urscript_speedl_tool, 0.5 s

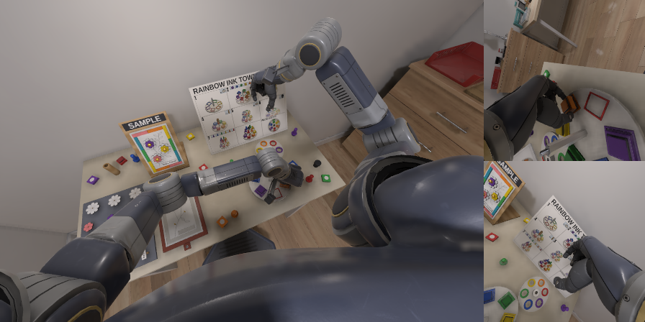R 66 370 437, 0 100 0, -64 0 77, 31, tips 15 15 124, 15 79 125, 6 44 74, -10 40 66, -22 39 60. L 181 620 257, -3 95 32, -97 -10 20, 17, tips 15 -25 124, 15 -69 125, 6 -44 66, -10 -42 58, -21 -41 53. Base. Head -15 60. Camera 661, 0 87 50, 100 0 0

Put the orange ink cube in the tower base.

speedl(in_tool([0.000, 0.000, 0.000, 0.00, 0.00, 0.00]), a=5) # right
rq_move(174) # right
set_thumb([0.000, 0.000, 0.000]) # right
set_index([0.000, 0.000, 0.000]) # right
set_middle([0.000, 0.000, 0.000]) # right
set_ring([0.000, 0.000, 0.000]) # right
set_little([0.000, 0.000, 0.000]) # right
speedl(in_tool([-0.006, -0.011, 0.012, 0.05, -0.17, -0.04]), a=5) # left
rq_move(249) # left
set_thumb([0.000, 0.000, 0.000]) # left
set_index([0.000, 0.000, 0.000]) # left
set_middle([0.000, 0.000, 0.000]) # left
set_ring([0.000, 0.000, 0.000]) # left
set_little([0.000, 0.000, 0.000]) # left
set_base([0.000, 0.000, 0.000])
set_head([0.00, 0.00])
